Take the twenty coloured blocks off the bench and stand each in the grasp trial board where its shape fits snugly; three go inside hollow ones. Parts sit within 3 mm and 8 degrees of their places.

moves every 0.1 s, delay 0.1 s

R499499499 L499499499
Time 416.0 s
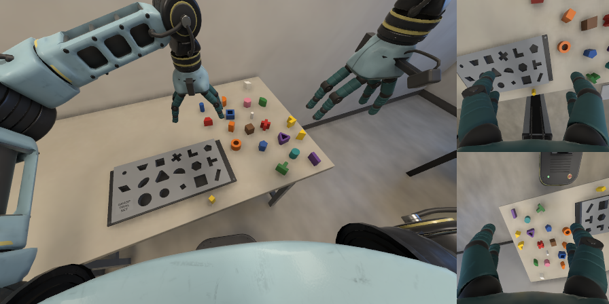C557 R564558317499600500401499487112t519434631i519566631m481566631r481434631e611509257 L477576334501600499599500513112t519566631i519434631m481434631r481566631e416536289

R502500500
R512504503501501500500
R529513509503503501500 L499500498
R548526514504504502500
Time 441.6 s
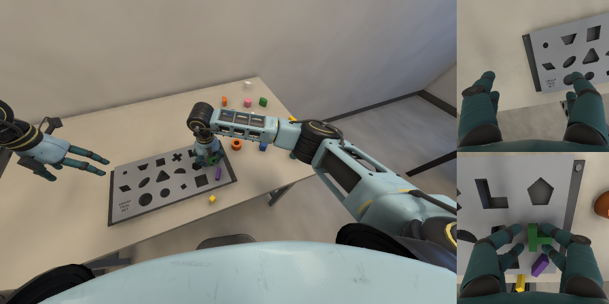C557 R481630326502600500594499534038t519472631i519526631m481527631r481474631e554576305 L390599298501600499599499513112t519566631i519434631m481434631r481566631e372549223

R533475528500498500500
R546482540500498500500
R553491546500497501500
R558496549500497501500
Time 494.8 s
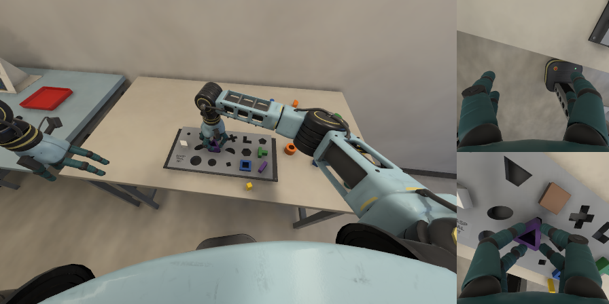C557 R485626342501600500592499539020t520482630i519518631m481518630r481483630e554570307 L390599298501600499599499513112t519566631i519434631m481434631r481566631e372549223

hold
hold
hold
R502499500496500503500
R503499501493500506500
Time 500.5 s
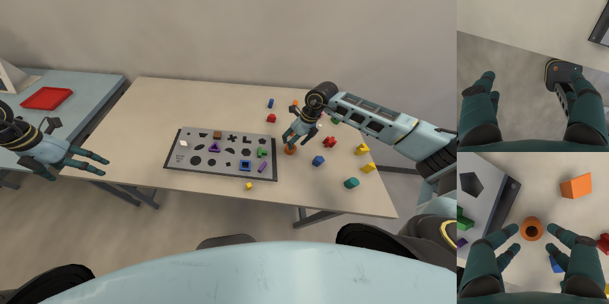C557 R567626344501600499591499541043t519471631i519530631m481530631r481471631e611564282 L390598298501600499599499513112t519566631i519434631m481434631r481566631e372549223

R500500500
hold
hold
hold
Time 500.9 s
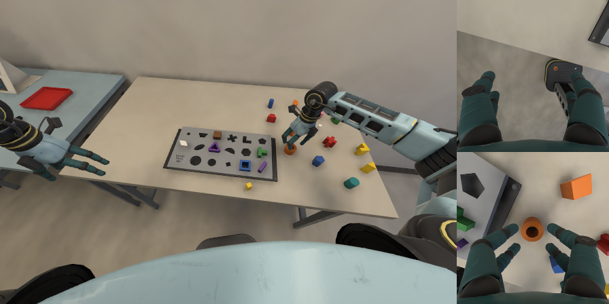C557 R567626344501600499591499541043t519471631i519530631m481530631r481471631e611564282 L390598298501600499599499513112t519566631i519434631m481434631r481566631e372549223

R500502497t500498500i500501500m500501500r500498500
R500505496
R501512496
R501517497
R500518498
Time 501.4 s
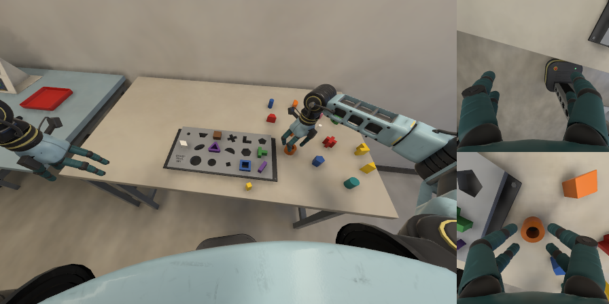C557 R567628344501600499591499541045t519469631i519530631m481530631r481469631e611564282 L390598298501600499599499513112t519566631i519434631m481434631r481566631e372549224

R500516498
hold
hold
R500501499
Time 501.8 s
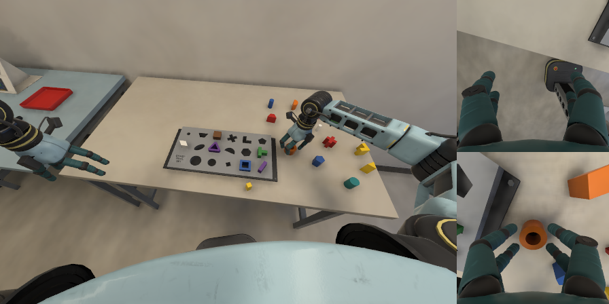C557 R567633343501600499591499541045t519469631i519530631m481530631r481469631e611566282 L390598298501600499599499513112t519566631i519434631m481434631r481566631e372549223

hold
R500500499
hold
Rt500512500i500489500m500489500r500512500
hold
Rt500509500i500492500m500492500r500508500
Rt500502499i500495499m500495499r500505499
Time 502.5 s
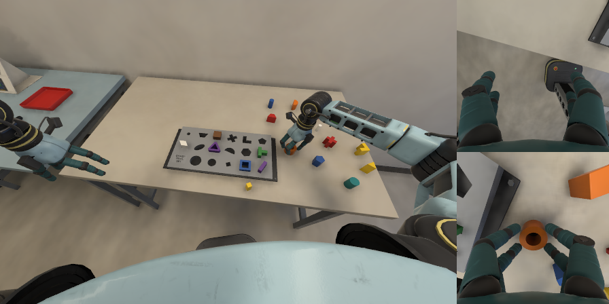C557 R567633343501600499591499541031t519477631i519524631m481524631r481476631e611566282 L390598298501600499599499513112t519566631i519434631m481434631r481566631e372549223

Rt500505498i500489497m500489497r500510497
Rt500509496i500484494m500483494r500516494
Ri500485495m500484495
Rm500486495
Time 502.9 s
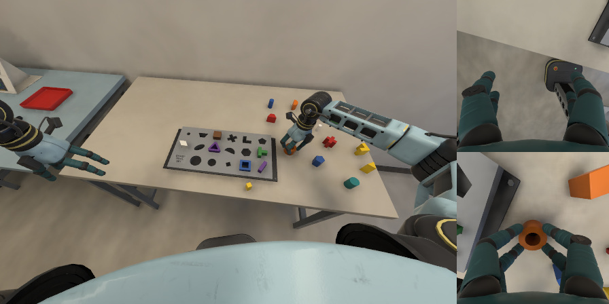C557 R567633343501600499591499541027t519479630i519521630m481521631r481478631e611566282 L390598298501600499599499513112t519566631i519434631m481434631r481566631e372549223

R500493499
R500483500
R492471499
R477462496
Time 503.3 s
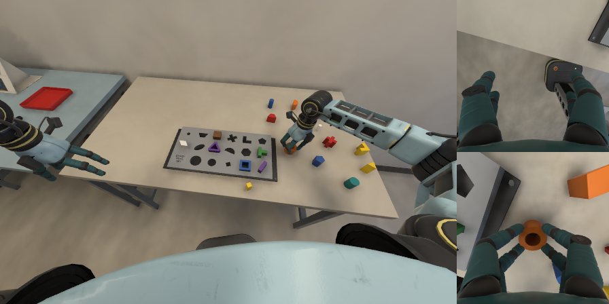C557 R567631343501600499591499541026t519479630i519521630m481521631r481478631e611566282 L390598298501600499599499513112t519566631i519434631m481434631r481566631e372549223

R457464492
R438475488
R426486488500500500500
R420492490
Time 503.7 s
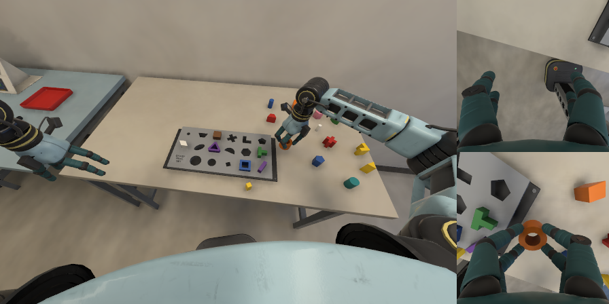C557 R555621342501600500591499541026t519479630i519521630m481521630r481478631e608565286 L390598298501600499599500513112t519566631i519434631m481434631r481566631e371549224

R419495490
R419496487500501501500e449507534
R419497485
R418500484
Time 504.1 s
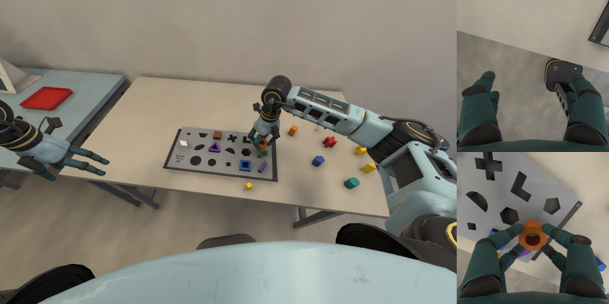C557 R529618338502600500591499541026t519479630i519521630m481521630r481479631e593568298 L390599298501600499599500513112t519566631i519434631m481434631r481566631e372549223

R418502484
R418501484
R419500485501501501500
R421500487
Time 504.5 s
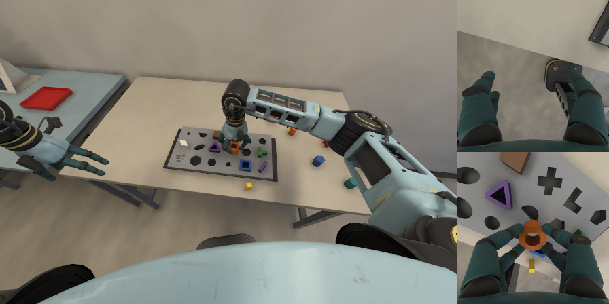C557 R501619333502600499592499540026t519479630i519521630m481521630r481479631e572570306 L390598298501600499599500513112t519566631i519434631m481434631r481566631e372549223

R426504489
R435508490
R449513491
R466516492
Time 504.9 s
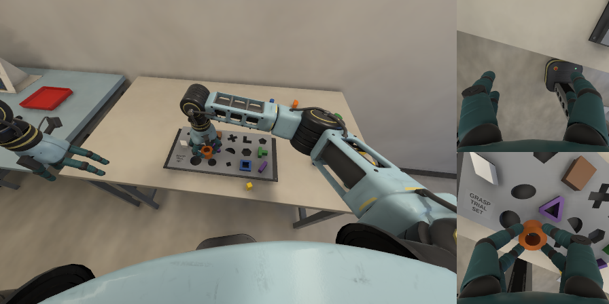C557 R476620329502600499592498539026t519479630i519521630m481521630r481479631e549569307 L390598298501600499599500513112t519566631i519434631m481434631r481566631e372549223

R481516494
R491512496
R497507497
R500503498
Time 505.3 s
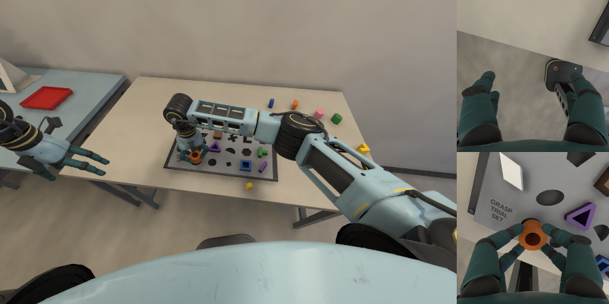C557 R467625327502600500592499539026t519479630i519521630m481521630r481479631e540570305 L391598298501600499599499513112t519566631i519434631m481434631r481566631e372549224

R501501499
hold
Rt499507499i501486495m501486495r501514495
hold
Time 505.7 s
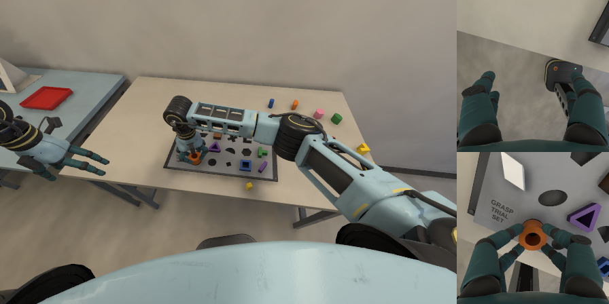C557 R466626327501600500592499539026t519479630i519521630m481521630r481479631e540571305 L390598298501600499599499513112t519566631i519434631m481434631r481566631e372549223

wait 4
R502499499
hold
hold
hold
R501500500495500498500
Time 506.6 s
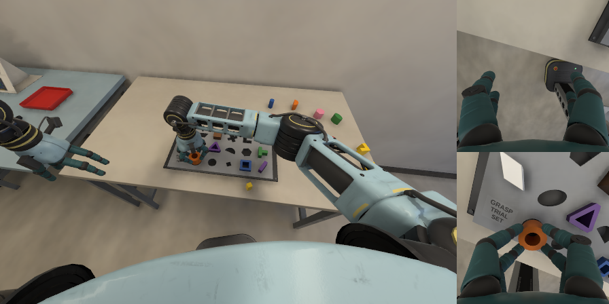C557 R466626327501600500592499539027t519478631i519521630m481521630r481478631e540571305 L390598298501600499599499513112t519566631i519434631m481434631r481566631e372549223

R500501500490500497500
R499502500489500496500
R499503500492500497500
R499502501
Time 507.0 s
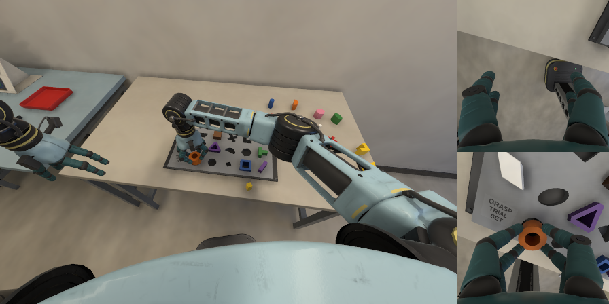C557 R466627327504600492592500540027t519478631i519521630m481521630r481478631e536570304 L390598298501600499599499513112t519566631i519434631m481434631r481566631e372549223

R500501501501500501500
R501502499507500503500
R502504497511500505500
R502503496509500504500
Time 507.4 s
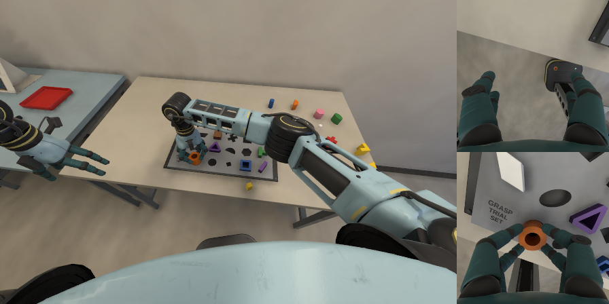C557 R466627328504599491592500540027t519478631i519521630m481521630r481478631e535570303 L391598298501600499599499513112t519566631i519434631m481434631r481566631e372549223

hold
hold
hold
hold
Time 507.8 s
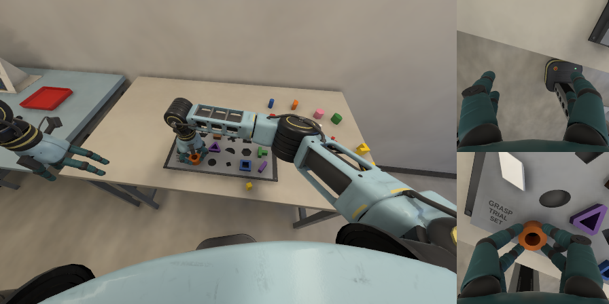C557 R466628327501600499592500540027t519478631i519521630m481521630r481478631e539571304 L390598298501600499599499513112t519566631i519434631m481434631r481566631e372549223

R501503498
R502507498
R502510498
R501509498
R501506498
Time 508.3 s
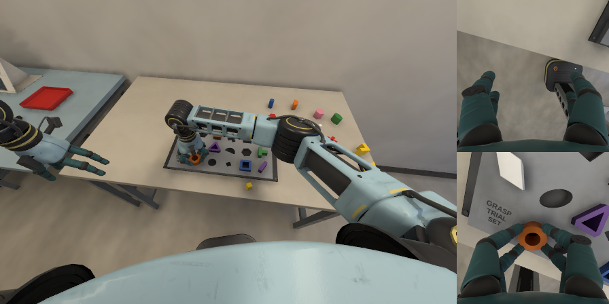C557 R466630327501600498592500540027t519478631i519521630m481521630r481478631e539572304 L390598298501600499599499513112t519566631i519434631m481434631r481566631e372549223

hold
hold
R501500499t500506498i501489497m501490497r501511497
R501499499t500502499i500496499m500497499r500504499
Rt500499500i500501500m500501500r500499500
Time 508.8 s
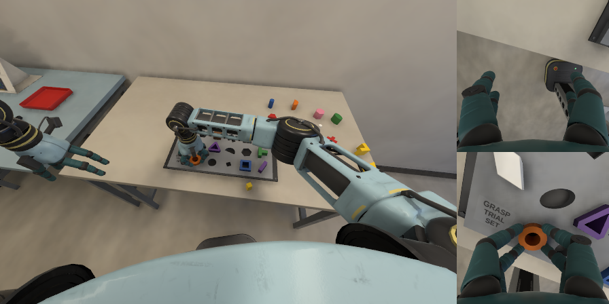C557 R466632327501600499592500540028t519478630i519522630m481521630r481478631e539573304 L390598298501600499599499513112t519566631i519434631m481434631r481566631e372549223

Rt500497500i500503500m500503500r500497500
R501498499t500495500i500505500m500505500r500495500
R502497498t500494500i500506500m500506500r500494500
R503488498i500506500m500506500
R508479496i500503500m500503500e508497503
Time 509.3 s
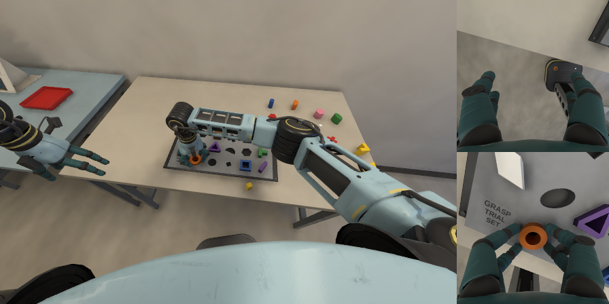C557 R466631327501600498592500540038t519472630i519527631m481527630r481473631e539573304 L390598298501600499599499513112t519566631i519434631m481434631r481566631e372549223

R521471488501501500500r500499500
R536470479m500500501
R553477470i500500501
R564485464t499500501
